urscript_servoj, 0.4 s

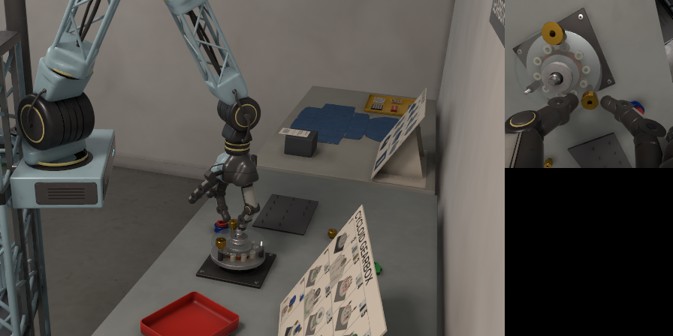R joints 44 24 36 136 -31 28 -110, 490 -91 107, 0 0 -100, -62 78 0, 31, tips 0 -27 177, 30 126 156, 0 27 179, -30 125 157. Torso joints 543. Camera 334 -1448 792, 13 92 -37, 99 -12 5
servoj([0.7716, 0.4193, 0.6336, 2.3731, -0.5480, 0.4833, -1.9267])
rq_move(203)
set_thumb([0.000, -0.027, 0.177])
set_index([0.030, 0.126, 0.156])
set_middle([0.000, 0.027, 0.179])
set_ring([-0.030, 0.125, 0.157])
set_torso([0.543])

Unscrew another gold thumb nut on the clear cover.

servoj([0.5832, 0.3754, 0.4172, 2.3741, -0.3558, 0.4433, -1.2686])
rq_move(198)
set_thumb([0.000, -0.030, 0.176])
set_index([0.030, 0.125, 0.156])
set_middle([0.000, 0.028, 0.178])
set_ring([-0.030, 0.125, 0.156])
